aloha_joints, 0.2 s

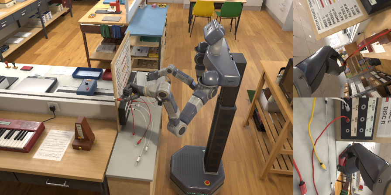R joints 12 -1 2 117 3 -58 -60, 485 -319 99, 39 -59 -71, 86 52 5, 13, tips 15 27 124, 15 66 126, 6 44 74, -10 40 66, -21 39 59. L joints 48 64 -9 97 53 -86 -88, 563 432 459, 82 47 -33, -50 86 -2, 2, tips 13 -35 124, 16 -58 125, 6 -45 62, -10 -43 56, -22 -41 51. Torso joints 664. Base. Camera 316 1390 1222, 9 -79 -61, -99 -11 -1
[0.844, 1.118, -0.155, 1.686, 0.933, -1.509, -1.534, 0.02, 0.013, -0.035, 0.124, 0.016, -0.058, 0.125, 0.006, -0.045, 0.062, -0.010, -0.043, 0.056, -0.022, -0.041, 0.051, 0.211, -0.017, 0.031, 2.034, 0.053, -1.014, -1.042, 0.14, 0.015, 0.027, 0.124, 0.015, 0.066, 0.126, 0.006, 0.044, 0.074, -0.010, 0.040, 0.066, -0.021, 0.039, 0.059, 0.664, 0.000, 0.000, 0.000]

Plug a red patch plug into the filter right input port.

[0.854, 1.228, -0.110, 1.603, 1.064, -1.554, -1.612, 0.00, 0.014, -0.045, 0.122, 0.018, -0.049, 0.122, 0.006, -0.045, 0.062, -0.010, -0.043, 0.056, -0.021, -0.041, 0.051, 0.233, -0.086, 0.054, 1.945, 0.051, -0.813, -1.007, 0.13, 0.015, 0.027, 0.124, 0.015, 0.066, 0.125, 0.006, 0.044, 0.074, -0.010, 0.040, 0.066, -0.021, 0.039, 0.059, 0.664, 0.000, 0.000, 0.000]
